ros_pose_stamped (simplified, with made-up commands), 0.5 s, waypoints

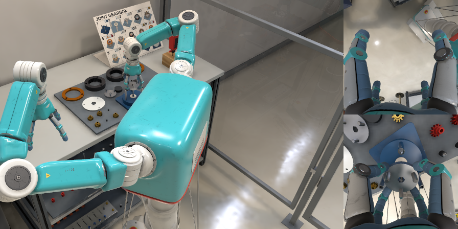R 315 -378 971, 0 0 -100, -98 21 0, 57, tips 0 -35 122, 36 0 123, 0 35 122, -34 0 122. L 321 270 1206, 0 0 -100, 0 -100 0, 126, tips 0 73 123, 73 0 123, 0 -73 123, -73 0 123. Base. Camera -266 888 1947, 21 -74 -64, -94 -33 6
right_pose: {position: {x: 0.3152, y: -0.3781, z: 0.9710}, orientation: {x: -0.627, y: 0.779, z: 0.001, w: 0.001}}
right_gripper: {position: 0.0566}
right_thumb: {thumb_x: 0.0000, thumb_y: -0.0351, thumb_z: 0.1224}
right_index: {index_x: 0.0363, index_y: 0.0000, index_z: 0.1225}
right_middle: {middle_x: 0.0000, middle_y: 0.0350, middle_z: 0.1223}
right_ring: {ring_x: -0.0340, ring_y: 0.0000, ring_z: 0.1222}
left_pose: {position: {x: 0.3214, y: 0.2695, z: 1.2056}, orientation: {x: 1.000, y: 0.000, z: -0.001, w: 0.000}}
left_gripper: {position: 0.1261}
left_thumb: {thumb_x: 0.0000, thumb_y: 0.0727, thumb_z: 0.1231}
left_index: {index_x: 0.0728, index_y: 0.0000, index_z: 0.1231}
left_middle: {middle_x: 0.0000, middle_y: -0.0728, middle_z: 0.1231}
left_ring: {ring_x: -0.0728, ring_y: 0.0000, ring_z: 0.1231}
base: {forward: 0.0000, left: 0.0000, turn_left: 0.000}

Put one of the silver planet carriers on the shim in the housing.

right_pose: {position: {x: 0.3150, y: -0.3793, z: 0.9588}, orientation: {x: -0.627, y: 0.779, z: 0.001, w: 0.001}}
right_gripper: {position: 0.0418}
right_thumb: {thumb_x: 0.0000, thumb_y: -0.0237, thumb_z: 0.1194}
right_index: {index_x: 0.0197, index_y: 0.0000, index_z: 0.1185}
right_middle: {middle_x: 0.0000, middle_y: 0.0196, middle_z: 0.1183}
right_ring: {ring_x: -0.0187, ring_y: 0.0000, ring_z: 0.1182}
left_pose: {position: {x: 0.3213, y: 0.2696, z: 1.2056}, orientation: {x: 1.000, y: 0.000, z: 0.000, w: 0.000}}
